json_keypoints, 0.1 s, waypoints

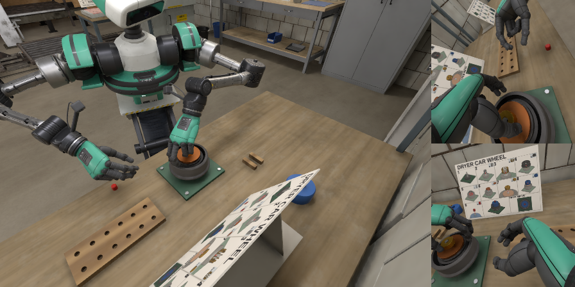R 498 -128 994, -7 74 -67, 100 10 0, 28, tips 15 25 125, 23 68 126, 6 68 126, -10 41 66, -21 39 60. L 492 29 973, 0 0 -100, -66 75 0, 68, tips 23 -4 124, 24 -86 126, 6 -86 125, -10 -40 66, -21 -39 60. Base. Camera 986 -66 1471, -67 29 -68, 40 92 0
{"right": {"points": [506.5, -216.1, 1074.5, 473.8, -129.9, 994.1, 521.5, -125.2, 994.0], "thumb": [14.9, 25.4, 124.6], "index": [23.3, 68.3, 125.5], "middle": [6.3, 68.2, 125.6], "ring": [-9.8, 40.7, 66.4], "little": [-21.0, 38.8, 60.0]}, "left": {"points": [492.4, 29.0, 1092.9, 463.4, 61.9, 972.9, 521.4, -4.0, 972.9], "thumb": [23.1, -3.5, 124.5], "index": [24.3, -86.2, 125.5], "middle": [6.4, -86.4, 125.0], "ring": [-9.7, -40.5, 65.9], "little": [-21.1, -39.4, 59.7]}, "base": [0.0, 0.0, 0.000]}

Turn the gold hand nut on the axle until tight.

{"right": {"points": [506.7, -216.2, 1075.4, 474.0, -130.0, 995.0, 521.7, -125.3, 994.9], "thumb": [15.0, 25.3, 124.6], "middle": [6.3, 68.5, 125.6], "ring": [-9.9, 40.7, 65.8], "little": [-20.8, 38.7, 60.0]}, "left": {"points": [505.8, 40.6, 1091.5, 474.4, 72.2, 971.5, 537.3, 9.1, 971.6], "thumb": [16.1, -1.5, 124.5], "index": [24.2, -86.3, 125.5], "middle": [6.5, -86.6, 125.0], "ring": [-9.8, -40.6, 65.3], "little": [-21.7, -39.4, 59.3]}, "base": [0.2, 0.0, -0.001]}
